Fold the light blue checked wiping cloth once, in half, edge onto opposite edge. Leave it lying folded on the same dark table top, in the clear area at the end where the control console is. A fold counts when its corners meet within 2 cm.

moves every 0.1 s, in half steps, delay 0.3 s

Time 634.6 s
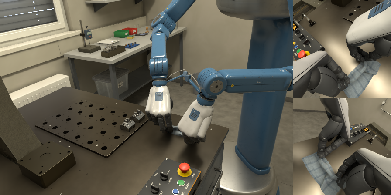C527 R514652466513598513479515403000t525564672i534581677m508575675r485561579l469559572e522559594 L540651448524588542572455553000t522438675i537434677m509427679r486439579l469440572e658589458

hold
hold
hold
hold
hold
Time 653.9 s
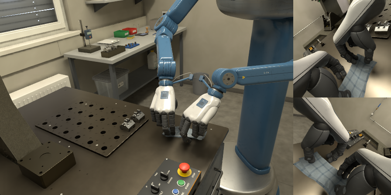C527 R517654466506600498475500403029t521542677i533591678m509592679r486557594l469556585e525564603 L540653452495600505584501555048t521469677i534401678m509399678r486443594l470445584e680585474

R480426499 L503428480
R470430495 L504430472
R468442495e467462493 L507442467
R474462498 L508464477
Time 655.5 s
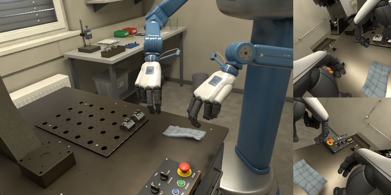C527 R501623471506600498475499403051t521531677i533603678m509603678r486557594l469556585e511549612 L550623439495600505584502555063t521475677i534391678m509391678r486443594l470445584e690577459

hold
hold
hold
R504498503
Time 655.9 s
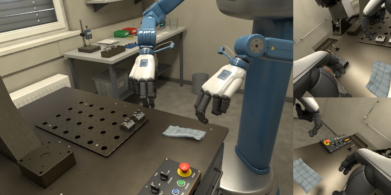C527 R497619473506600498475500403065t521524677i533610678m509610678r486557594l469556585e509547614 L553619436495600505584501555064t521476677i534390678m509391678r486443594l470445584e692575457

hold
R504500503
L502496502
hold
R502496502
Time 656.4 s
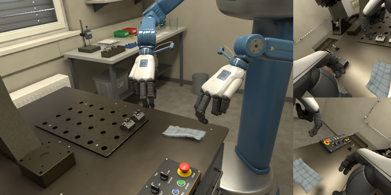C527 R498619473506600498475500403065t521524677i533610678m509610678r486557594l469556585e509547613 L553619436495600505584501555064t521476677i534390678m509391678r486443594l470445584e692575457

hold
hold
hold
hold
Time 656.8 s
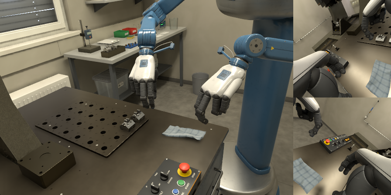C527 R498619473506600498475500403065t521524677i533610678m509610678r486557594l469556585e509547613 L553619436496600505584501555064t521476677i534390678m509391678r486443594l470445584e692575457

hold
hold
hold
hold
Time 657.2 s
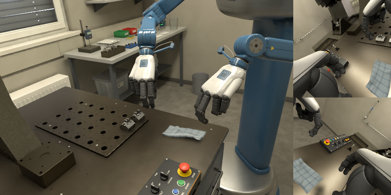C527 R498619473506600498475500403065t521524677i533610678m509610678r486557594l469556585e510547613 L553619436495600505584501555064t521476677i534390678m509391678r486443594l470445584e692575457

done
